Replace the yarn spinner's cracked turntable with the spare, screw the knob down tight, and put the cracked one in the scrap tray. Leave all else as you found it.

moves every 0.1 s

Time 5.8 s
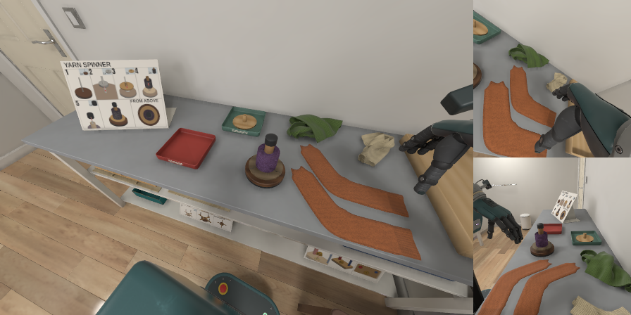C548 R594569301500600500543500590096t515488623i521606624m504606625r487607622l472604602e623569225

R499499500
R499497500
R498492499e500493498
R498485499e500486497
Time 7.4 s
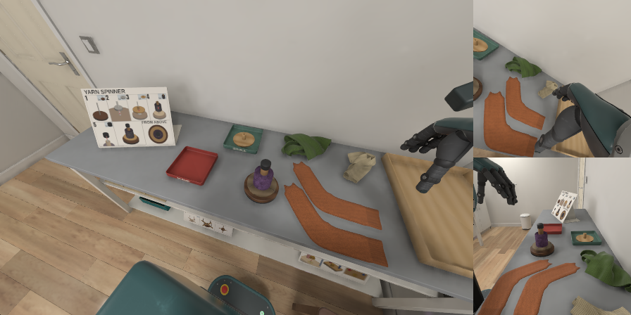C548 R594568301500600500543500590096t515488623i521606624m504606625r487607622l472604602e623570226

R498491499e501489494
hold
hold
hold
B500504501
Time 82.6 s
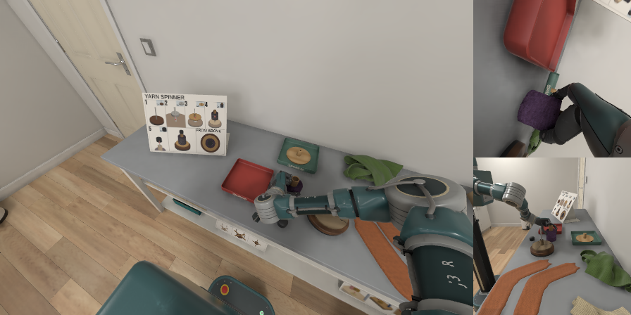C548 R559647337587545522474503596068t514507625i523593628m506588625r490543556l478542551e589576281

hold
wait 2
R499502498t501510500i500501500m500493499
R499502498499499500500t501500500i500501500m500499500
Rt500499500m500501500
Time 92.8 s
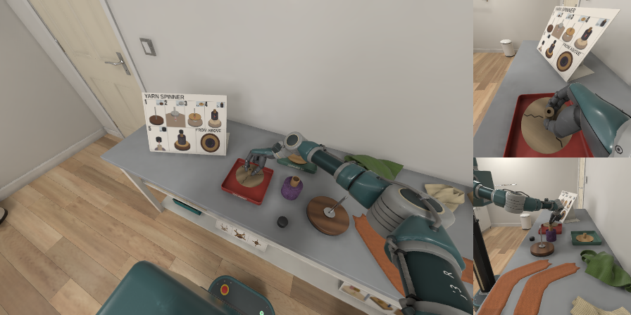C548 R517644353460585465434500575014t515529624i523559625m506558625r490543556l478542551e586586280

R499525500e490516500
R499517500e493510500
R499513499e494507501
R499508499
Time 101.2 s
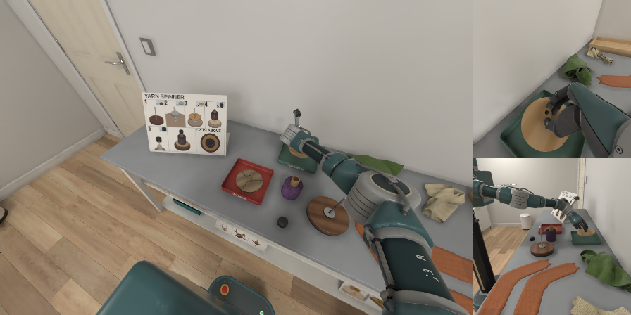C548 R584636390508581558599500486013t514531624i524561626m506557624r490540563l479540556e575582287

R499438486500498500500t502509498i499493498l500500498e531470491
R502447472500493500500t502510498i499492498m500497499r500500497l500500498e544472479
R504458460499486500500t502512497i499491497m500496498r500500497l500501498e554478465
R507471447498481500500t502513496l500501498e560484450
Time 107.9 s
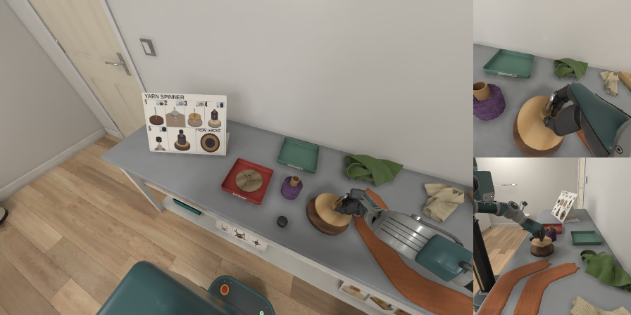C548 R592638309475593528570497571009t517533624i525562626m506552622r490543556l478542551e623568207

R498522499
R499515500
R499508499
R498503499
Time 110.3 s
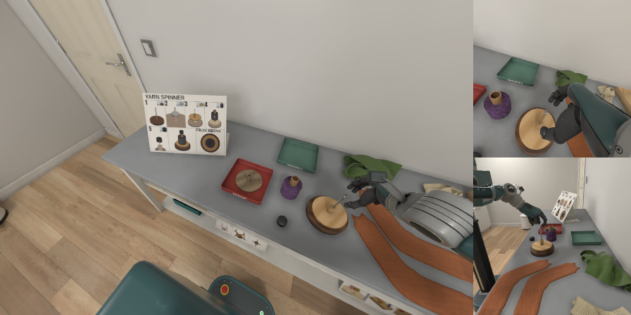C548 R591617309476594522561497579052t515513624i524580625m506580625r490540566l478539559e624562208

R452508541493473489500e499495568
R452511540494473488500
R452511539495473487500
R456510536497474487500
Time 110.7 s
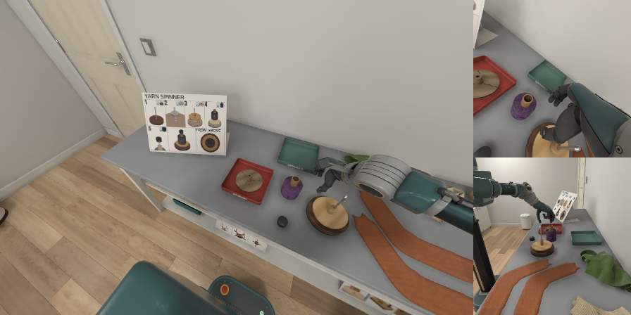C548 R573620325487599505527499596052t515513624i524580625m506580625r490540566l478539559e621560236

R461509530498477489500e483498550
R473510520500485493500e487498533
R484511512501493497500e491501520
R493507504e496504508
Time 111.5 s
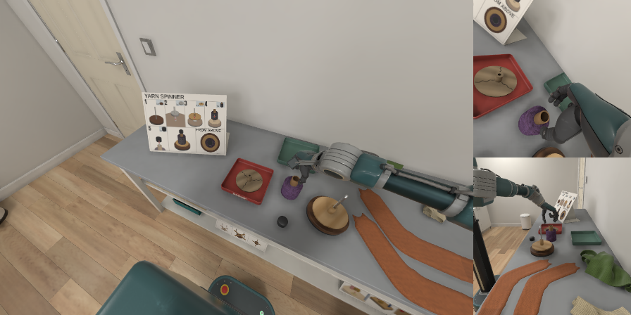C548 R559625337500600500499500600052t515513624i524580625m506580625r490540566l478539559e615560252

hold
R501506501t500503500i500497500m500498500
R502513502t500505500i500495500m500496500
R502521501t500505500i500495500m500496500
R500524500500500499500t500502500i500499500m500500501
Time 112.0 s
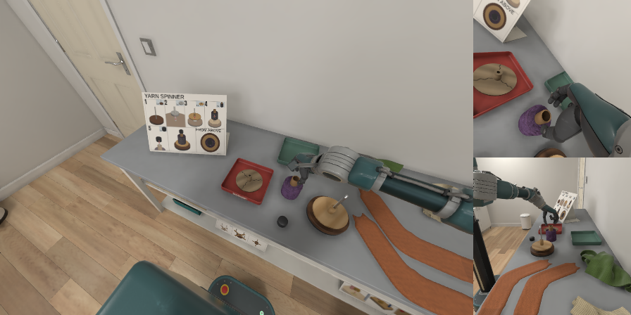C548 R560630337499600500498500600045t515517624i524576625m506577625r490540566l478539559e615562252

R500522500t500506500i499497500m500498500r500500499l501500499
R499516500t500501500i500499500m500499500r500500501l501500500
R499508500500500500500t500506499i500496499m500496499r500500499l501500499
Rt500499500i500501500m500499500r500500501l500500501
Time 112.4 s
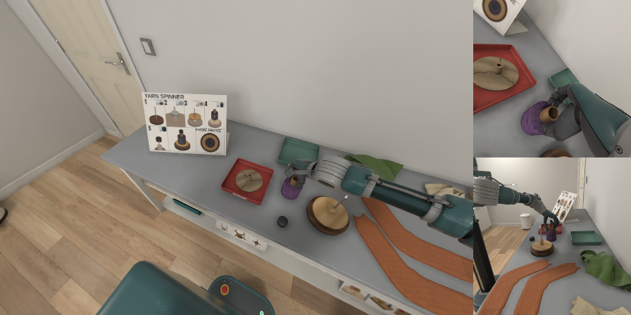C548 R560637337500600500499500600039t515520624i524574625m506575625r490540566l479539559e615567253

Ri500501500
hold
hold
Rt500505500i500496500m500495500
R500499500
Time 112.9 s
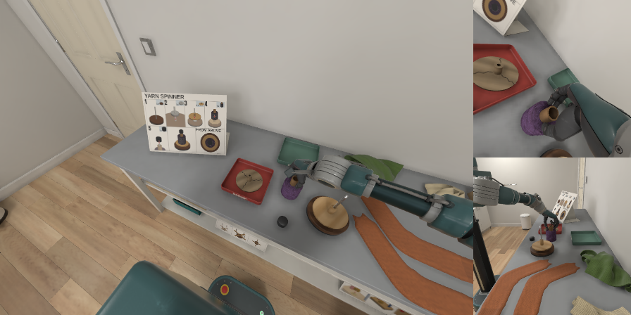C548 R560637337500600500499500600036t515521624i524573625m506572625r490540566l479539560e615567253

R500499500500499500500i500495500
Rt500504500i500496500m500495500
R499500499500499500500t500504500i500496500
Rt500504500i500496500m500495500
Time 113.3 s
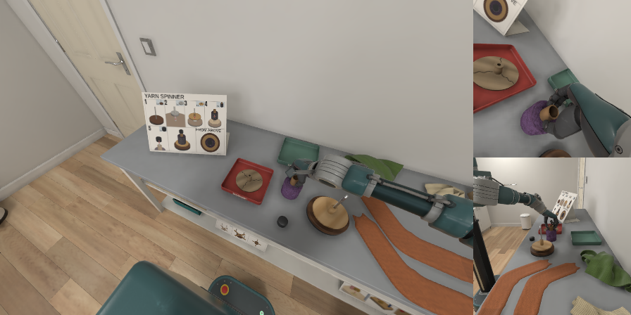C548 R561637337500600500497500600026t515526624i524568625m506567625r490540566l479539560e615566253

R499500499500499500500t500504500i500496500m500495500
Rt500499500i500495500m500495500
Rt500504499i500499500m500499500
Rt500510497i499498499m500498498r500500498l500500498
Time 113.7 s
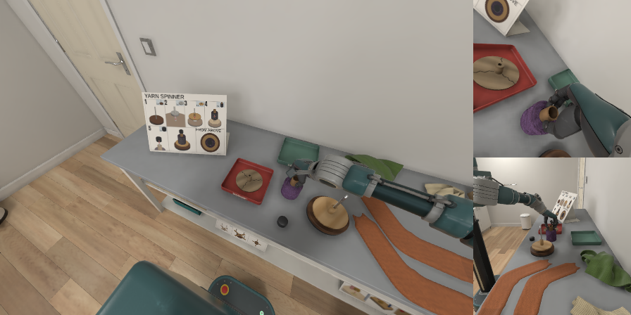C548 R561637337500600500497500600024t515526625i524565626m506564626r490540566l479539560e615566252

Rt501517496i499497499m500497498r500500497l501500497
Ri499494498m500495498
R498498499i499493498m500493498r500500497l501501497
R498491499i499492498r500500497
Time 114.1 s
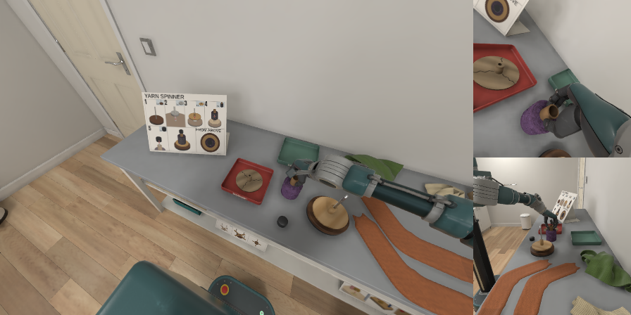C548 R561637337500600500497500600021t515529624i524566625m506565625r490540563l479539557e615566252

R499481500l500500498
R499467500r500500497l500500498
R499456499e503476497
R499447499r500501497l500501498e502470495
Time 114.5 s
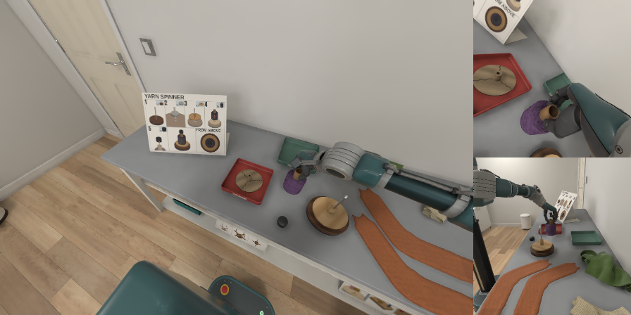C548 R561626337500600500497500600021t515529624i524566625m506564625r490540560l479540554e616561251

R502442497e503468491
R508442490500498500500
R516444482500496500500r500501498l500501498
R526455474500491500500
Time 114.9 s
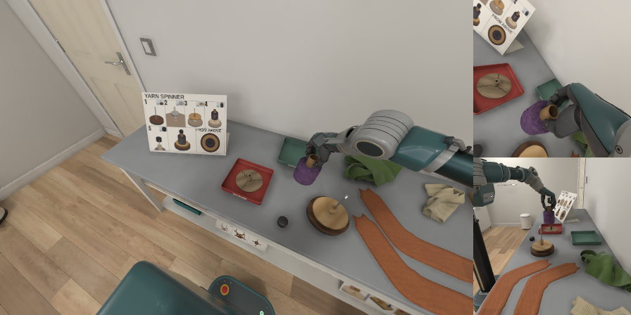C548 R566600332500600501493499600021t515529624i524566625m506564625r490542557l478541552e618549244

R534466469499486500500
R540478465499484500500r499501499
R541485464500484500500e509506448
R538490466500486500500e506507452
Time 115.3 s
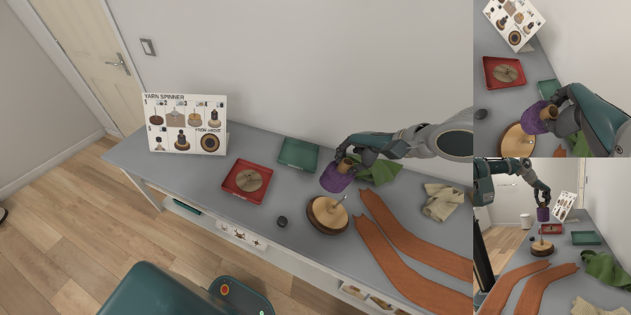C548 R582592318500600500471499596021t515529624i524566625m506564625r490542556l478541551e623550223

R533493471500489500500e503508461
R522500480499492500500e501506475
R511506489
R502506496500498499500
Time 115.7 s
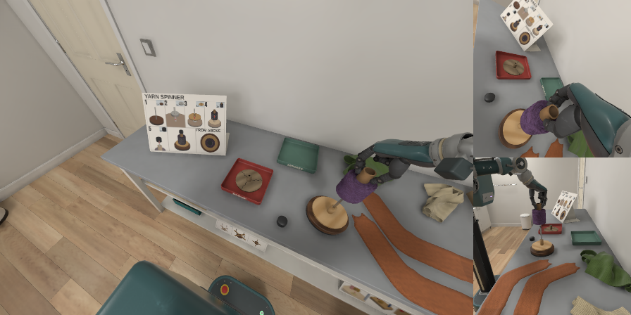C548 R590592312499600500463500593021t515529624i524566625m506564625r489542556l478541551e623552212

hold
hold
hold
hold
R501506499
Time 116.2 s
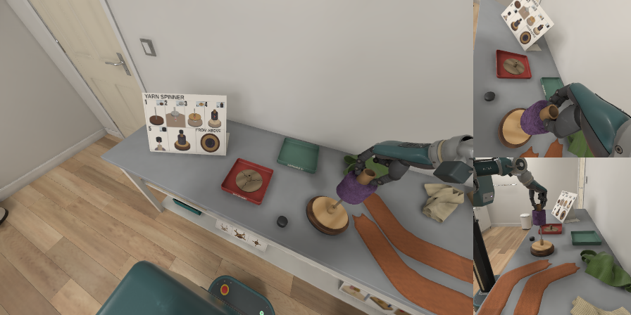C548 R590592311500600500462500592021t515529624i524566625m506564625r489542556l478541551e624552211

R502513498502500501500
R501521498
R499524499
R498525500
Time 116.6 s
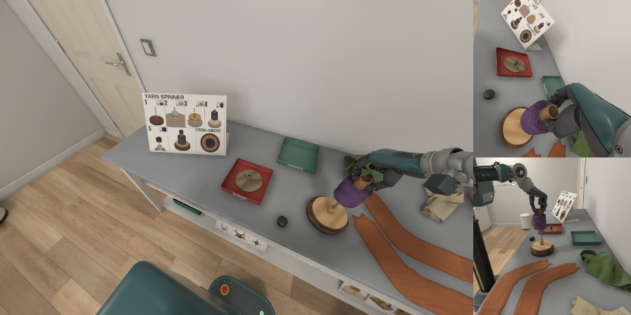C548 R591599311499600502462498592021t515529624i524566625m506564625r489542556l478541551e624555210

R499525500
R499525499
R499524499
R498522499
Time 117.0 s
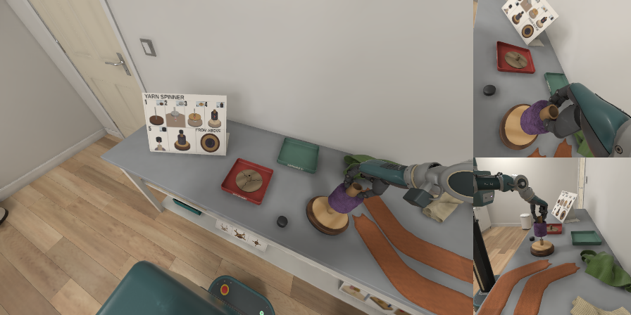C548 R591611311499600502462498592021t515529624i524566625m506564625r489542556l478541551e624558210

R498519500
R498511500
R499503500
hold
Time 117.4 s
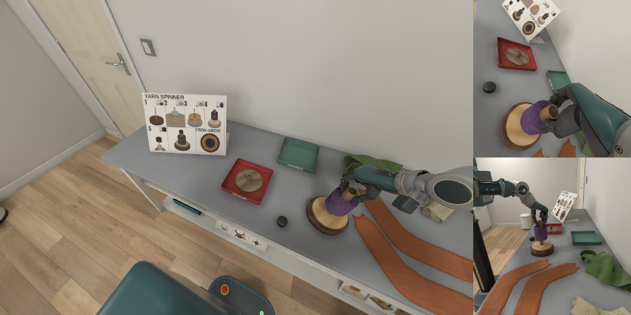C548 R591616311499600502462498592021t515529624i524566625m506564625r489542556l478541551e624559210

hold
hold
R497502499
R497505499
R497507499
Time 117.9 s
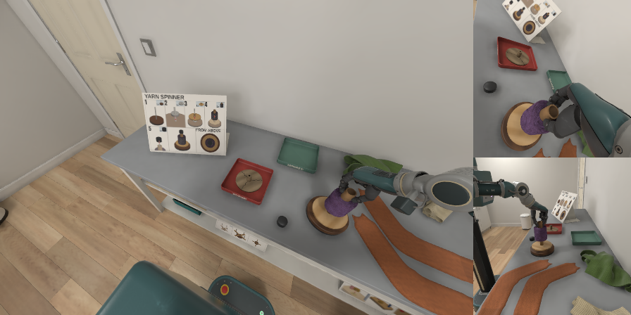C548 R591617311499600502462498592021t515529624i524566625m506564625r489542556l478541551e624560210

R499506500
R499503500
hold
hold
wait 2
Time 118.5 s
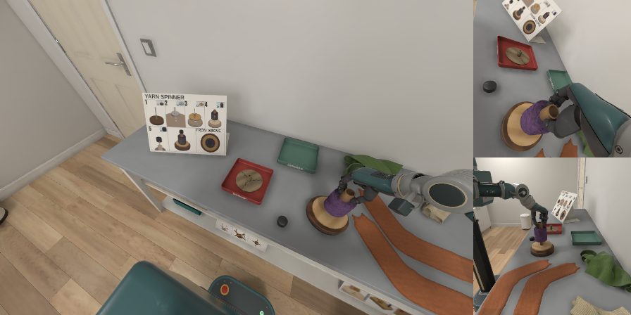C548 R591618311499600502462497592021t515529624i524566625m506564625r489542556l478541551e624560210

R499505499
R499507499
hold
hold
hold
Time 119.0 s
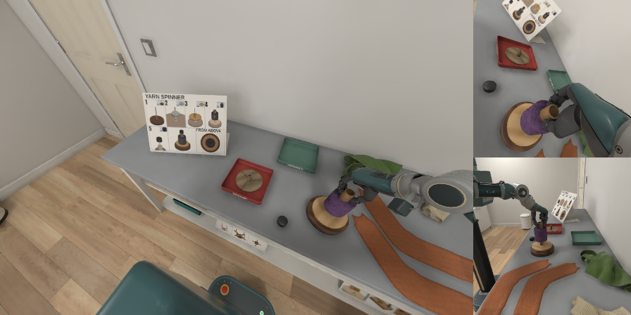C548 R591619312499600503462497592021t515529624i524566625m506564625r489542556l478541551e624560211

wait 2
R499503499
R499499499
R498497499
R498494500
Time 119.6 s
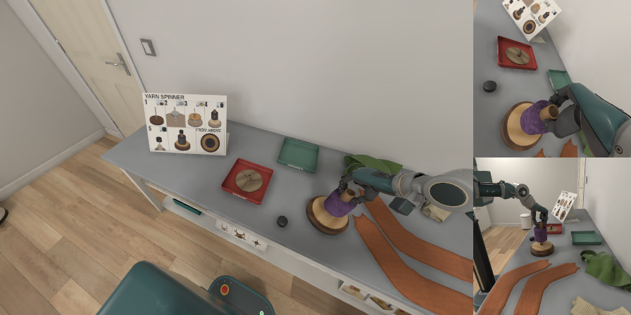C548 R591618311499600502462498592021t515529624i524566625m506564625r489542556l478541551e624560210

hold
hold
hold
hold
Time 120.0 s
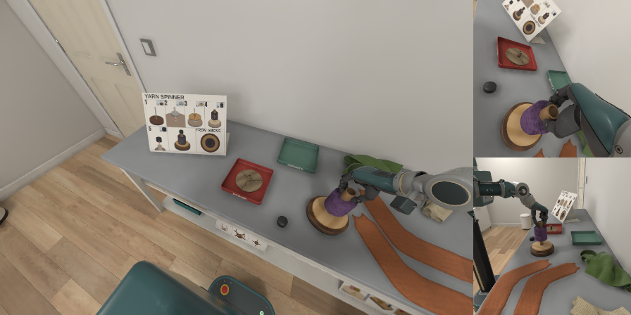C548 R591617311499600502462498592021t515529624i524566625m506564625r489542556l478541551e624560210

hold
R499500499
R499502499
R499504499e500498500
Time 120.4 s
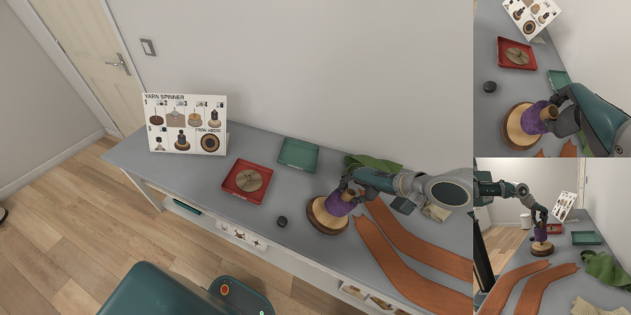C548 R591618311499600502462498592021t515529624i524566625m506564625r489542556l478541551e624560210

R498505499
hold
hold
hold
hold
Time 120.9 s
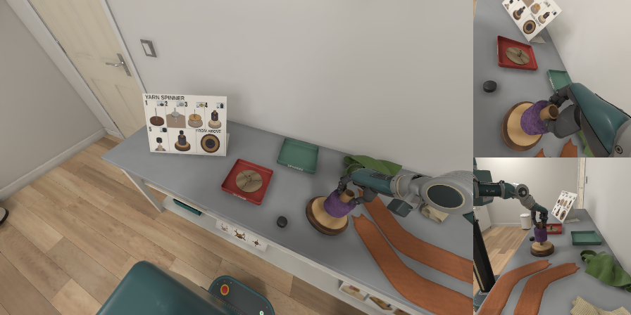C548 R591619311499600502462497592021t515529624i524566625m506564625r489542556l478541551e624560210

hold
R498504499
R498506499
R498507499
hold
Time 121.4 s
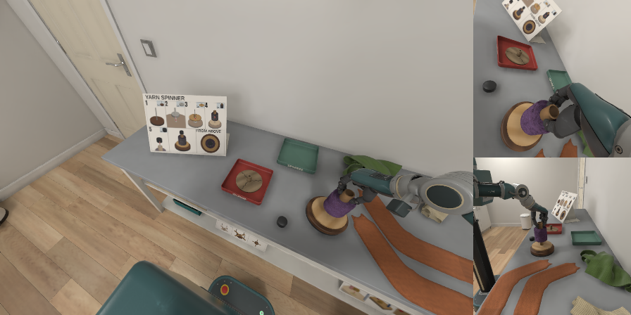C548 R591620311499600503462497592021t515529624i524566625m506564625r489542556l478541551e624561211

hold
Rt502513496m499494498
hold
hold
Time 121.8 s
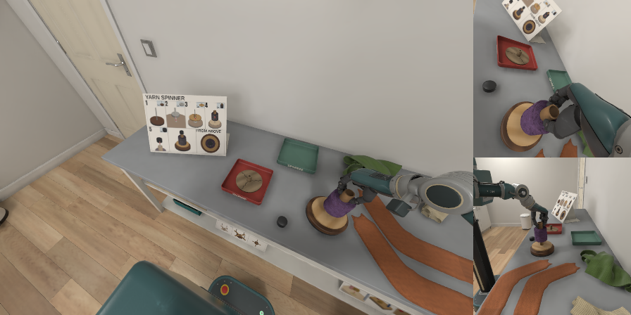C548 R591620312499600503462497592021t515528624i524565625m506563624r489542556l478541551e624561211

hold
R498499499
R498494499
R498494500
hold
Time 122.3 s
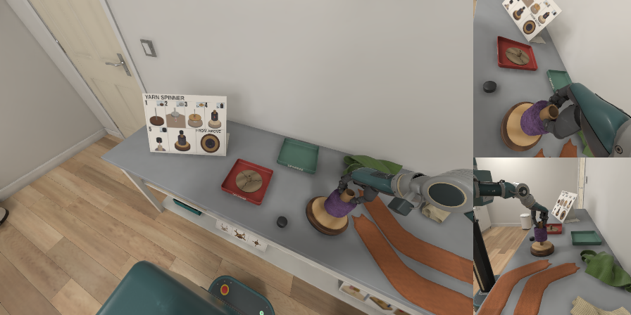C548 R591618311499600502462498592021t516528624i524566625m506563625r489542556l478541551e624560210

hold
hold
hold
R499500499501500500500
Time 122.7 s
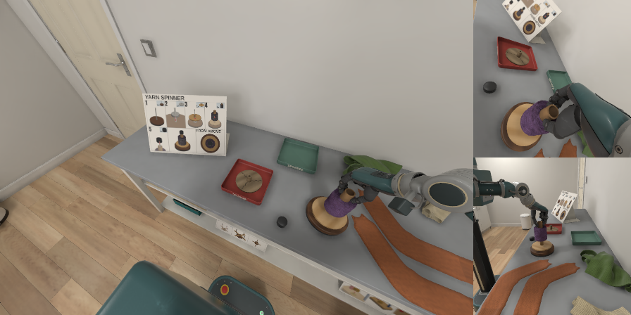C548 R591618311499600502462498592021t516528624i524566625m506563625r489542556l478541551e624560210

R499502498
R498504498501500501500
R498505498
R499504499t500513497m500495498
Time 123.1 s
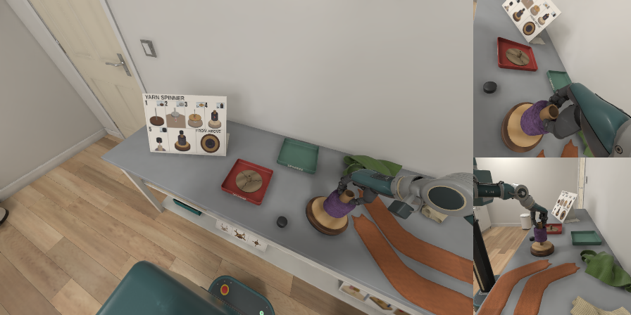C548 R591619311498600504462496592021t516528624i524566625m506563625r489542556l478541551e624561209

hold
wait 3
R499504499
R499506499
R499506499
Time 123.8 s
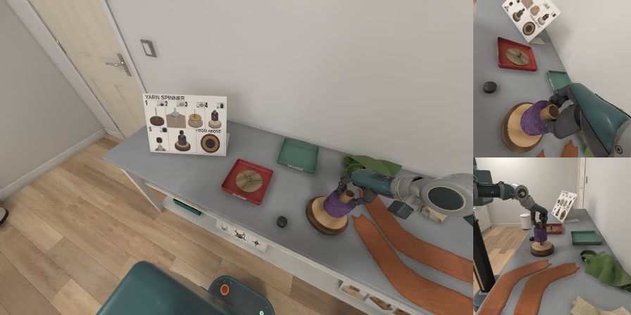C548 R591620311498600504462496592021t516528624i524565625m506563624r489542556l478541551e624561210

hold
hold
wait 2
R499502499t499513497m500496499
R499499499
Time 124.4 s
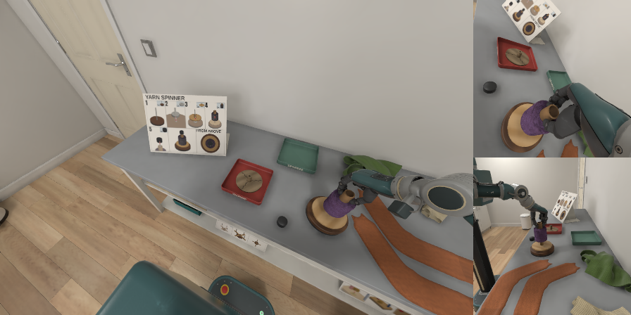C548 R591619311498600504462496592021t515528624i524565625m506563625r489542556l478541551e624561210

R499496499
R499495499
R499495499
hold
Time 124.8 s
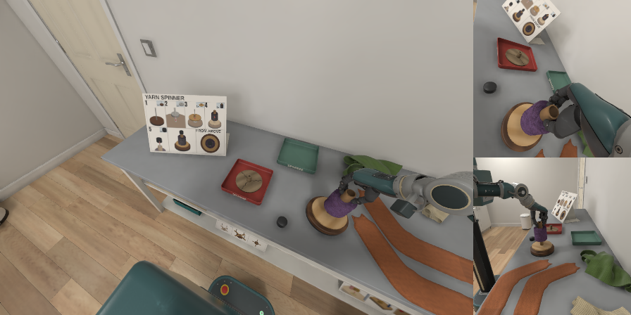C548 R591618311498600503462496592021t514528624i524566625m506564625r489542556l478541551e624561209

hold
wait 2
R499500500
R499502500
R499504500
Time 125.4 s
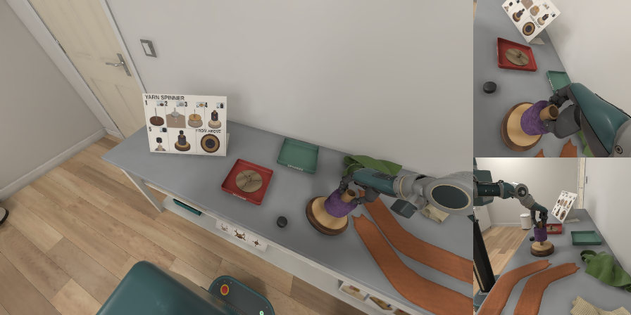C548 R591618311498600503462496592021t514528624i524566625m506564625r489542556l478541551e624561209

R498505499
hold
hold
hold
hold
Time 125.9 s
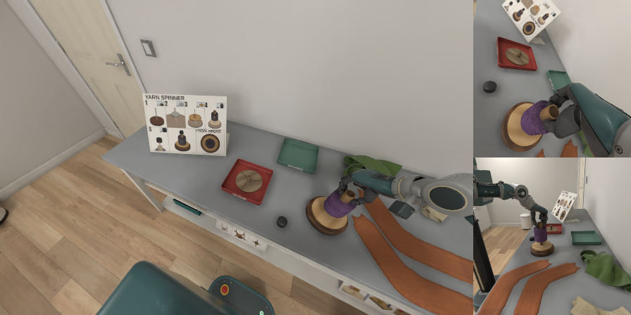C548 R591619311498600504462496592021t514528624i524565625m506564625r489542556l478541551e624561209

hold
R498504500
R498506500
hold
R499506499
hold
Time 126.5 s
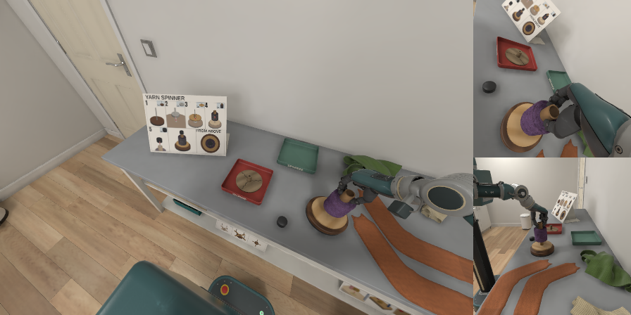C548 R591620311498600504462496592021t514528624i524565625m506563625r489542556l478541551e624561210

hold
hold
R498499498t502513497i499493498
R498494498
R498494499
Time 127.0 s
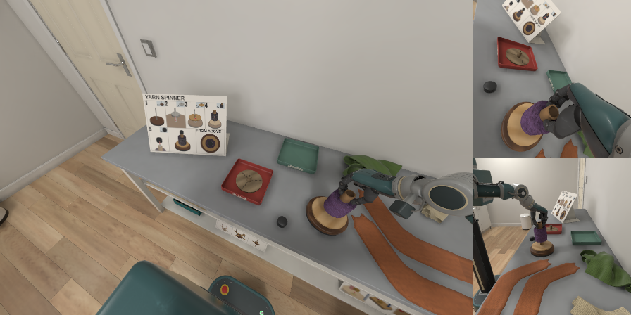C548 R591619311498600503462496592021t515528624i524565625m506564625r489542556l478541551e624561209

R498495499
hold
hold
hold
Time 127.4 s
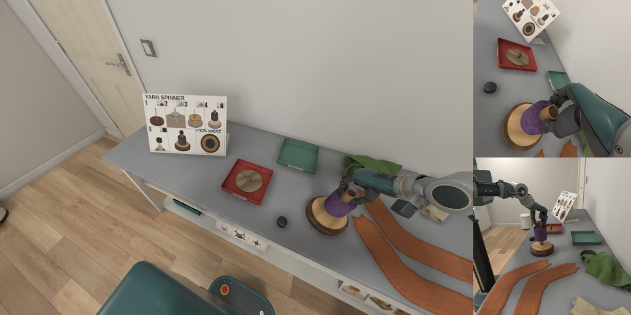C548 R591618310498600503462496592021t515528624i524565625m506564625r489542556l478541551e624561209

R498500500499500499500
R497501500
R497503500499500499500
R497505499
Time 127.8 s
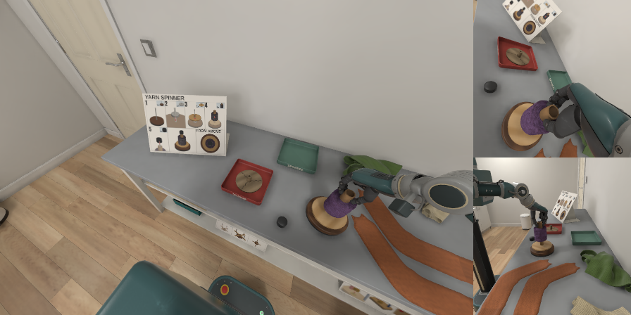C548 R591619311499600502462498592021t515528624i524565625m506564625r489542556l478541551e624561210

R498504499
hold
hold
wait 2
R499504499
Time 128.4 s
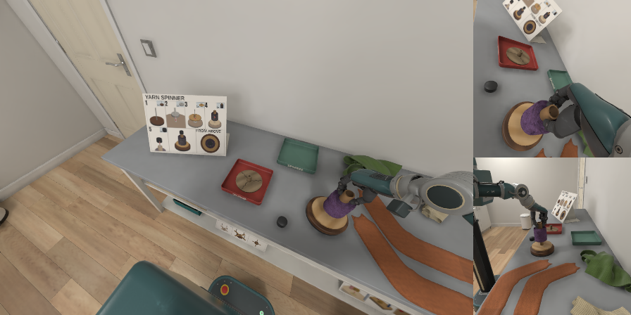C548 R591619311499600502462498592021t515528624i524565625m506564625r489542556l478541551e624561210

R499506499
hold
hold
hold
hold
